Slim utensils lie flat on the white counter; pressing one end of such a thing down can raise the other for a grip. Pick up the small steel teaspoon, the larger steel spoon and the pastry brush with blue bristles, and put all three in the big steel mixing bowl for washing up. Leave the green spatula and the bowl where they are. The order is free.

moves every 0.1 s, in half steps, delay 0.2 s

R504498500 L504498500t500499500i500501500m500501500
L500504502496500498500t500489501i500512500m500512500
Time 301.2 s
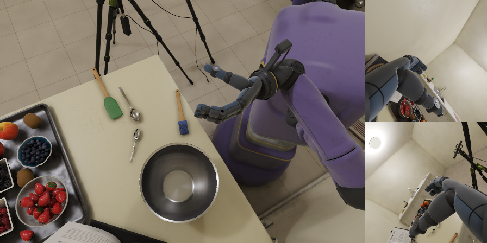C566 R558632417447496415415510552083t517489604i526592607m507592607e596667507 L520604307402492518518508598082t517511604i526408607m507408607e608632265

L496512504490502495500
L489526507485504490500t500485501i500511500m500511500
L483538508478506483500t500487500i500511500m500511500
L479546510474508481500t500487500i500512500m500512500
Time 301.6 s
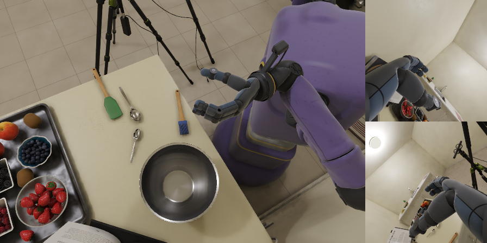C566 R558632417447496415415510552083t517489604i526592607m507592607e596667507 L519607308402497520519514597064t517499606i526420607m507420607e608632264

L479548510472508481500t500488500i500512500m500512500
L479548510472508479500t500490500i500512500m500512500
L479548512472508479500t500494499i500504499m500502499
L479550512470508479500t500498500i500504500m500504500
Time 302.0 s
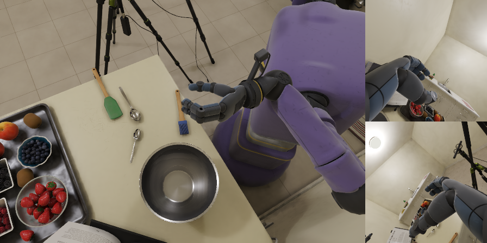C566 R558632417447497415415510552083t517489604i526592607m507592607e596667507 L514618310404514524527528592038t517486606i526432607m507432607e607634263

L477550512470508481500i500503500m500502500
L477550512472508481500t501490498i500511498m500506499
L479550512472508479500t500501500i500501500m500501500
L478548514472508479500t500501500
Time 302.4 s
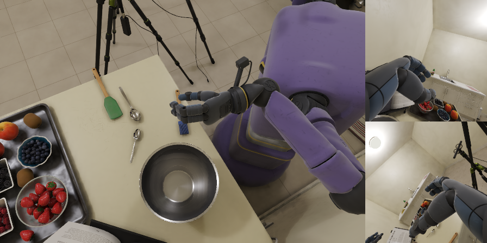C566 R558632417447497415415510552083t517489604i526592607m507592607e596667507 L508632312410537524539544581025t517480605i526439606m507439606e604634263

L476548514472508481500
L474552513470510481500
L474554513470510481500
L474554513472510481500
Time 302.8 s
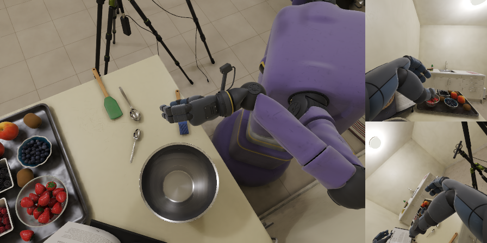C566 R558632417447496415415510552083t517489604i526592607m507592607e596667507 L502644315419555519552553567026t517481605i526439607m507439607e601631266

L474556513474512479500
L472558515474512479500
L472558515474512481500
L470562517474514481500
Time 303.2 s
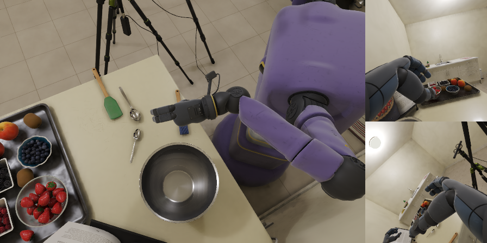C566 R558632417447497415415510552083t517489604i526592607m507592607e596666507 L496658318430571512566556550027t517481605i526439607m507439607e595627271

L470564517474516481500
L468566517474518481500
L468568517476518479500e443512520
L466572516478518480500e442518520
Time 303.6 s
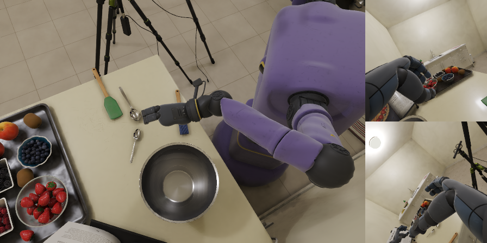C566 R558632417447497415415510552083t517489604i526592607m507592607e596666507 L490671321441581505577554533027t517481605i526439607m507439607e588626275

R502498500 L464576516480520482500e441516526
L464578518480522482500e439528522
L464578518482524480500e439530526
L464580518484524480500e441534526
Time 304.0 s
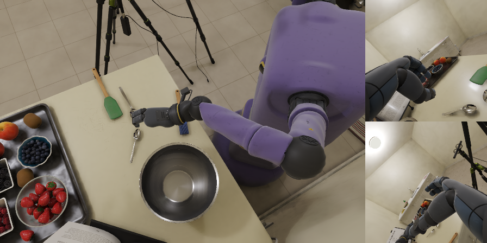C566 R558632417447496415415510552083t517489604i526592607m507592607e596666507 L481691325456590498590544509027t517481605i526439607m507439607e573630281

L464576520486524482500e441540526
L470564515490520485500e452540519
L481544510493516489500e466528516
L491522505496510496500
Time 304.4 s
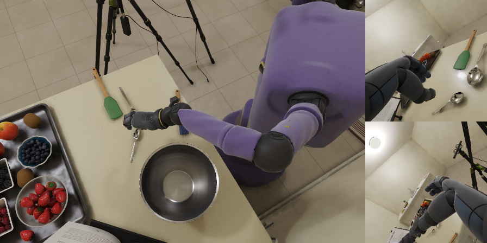C566 R558632417447497415415510552083t517489604i526592607m507592607e596666507 L474707328468595494595531491027t517481605i526439607m507439607e564636285

L498506504
L502500502500500500500
L502498500
hold
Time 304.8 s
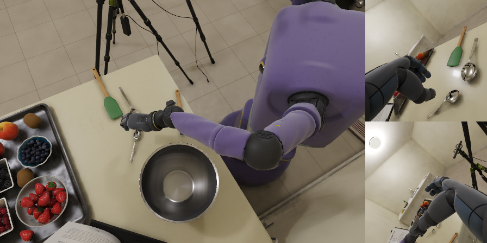C566 R558632417447496415415510552083t517489604i526592607m507592607e596666507 L472712329471596494595528484027t517481605i526439607m507439607e559639287

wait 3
L504496500
L506494501
hold
hold
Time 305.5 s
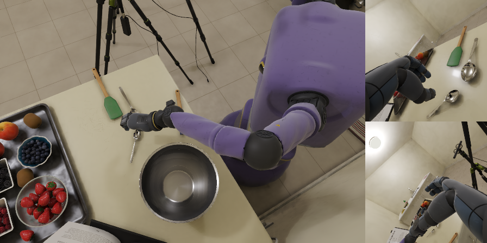C566 R558632417447496415415510552083t517489604i526592607m507592607e596666507 L472712329471596494595527485027t517481605i526439607m507439607e559639287

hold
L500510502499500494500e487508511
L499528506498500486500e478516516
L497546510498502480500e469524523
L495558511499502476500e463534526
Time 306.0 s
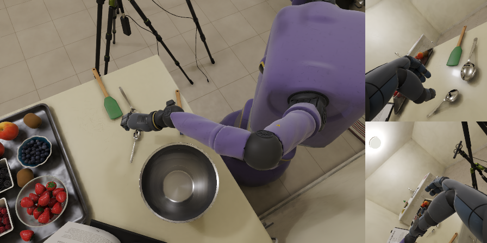C566 R558632417447496415415510552083t517489604i526592607m507592607e596666507 L472713329473596493595525485027t517481605i526439607m507439607e559640287

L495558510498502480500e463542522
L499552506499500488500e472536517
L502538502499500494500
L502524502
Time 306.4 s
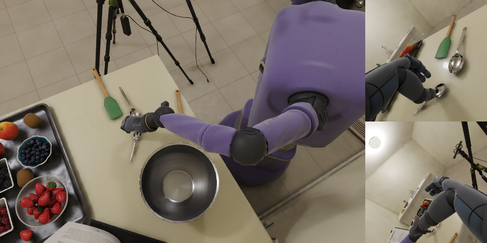C566 R558632417447496415415510552083t517489604i526592607m507592607e596666507 L471725331489599492598509483027t517481605i526439607m507439607e552646291

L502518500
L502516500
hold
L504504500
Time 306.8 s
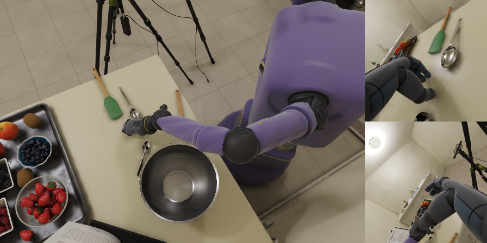C566 R558632417447496415415510552083t517489604i526592607m507592607e596666507 L471733331492599491598506483027t517481605i526439607m507439607e549650293

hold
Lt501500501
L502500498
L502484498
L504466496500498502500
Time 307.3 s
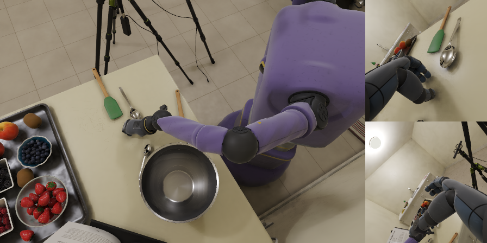C566 R558632417447496415415510552083t517489604i526592607m507592607e596666507 L471733331492599491598506483027t516481605i526439607m507439607e549650294

L514450485494494501500e515480488
L525448473484488500500e520482480
L530462463476482501500e516486486
L533482455474480501500e510484497
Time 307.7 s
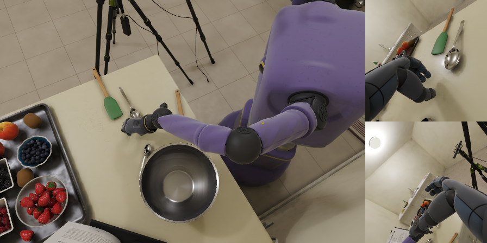C566 R558632417447496415415510552083t517489604i526592607m507592607e596666507 L472726329492599487599506486027t517481606i526439607m507439607e553646290

L535490454474480501500e508482505
L533492457474482501500e504492502
L526492469480486502500e500502498
L516492480486490500500e498506496
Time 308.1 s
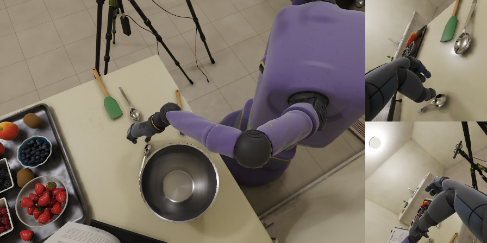C566 R558632417447496415415510552083t517489604i526592607m507592607e596667507 L479722319494594467600506499027t517481606i526439607m507439607e555643289

L509494489
L504498496498498500500
hold
hold
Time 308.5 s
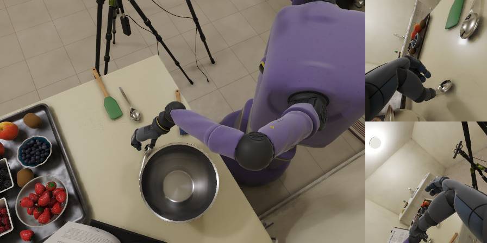C566 R558632417447496415415510552083t517489604i526592607m507592607e596666507 L482721314496591459600507505027t517481606i526439607m507439607e556644288

hold
L504512504
L503526508500502500500
L501534508
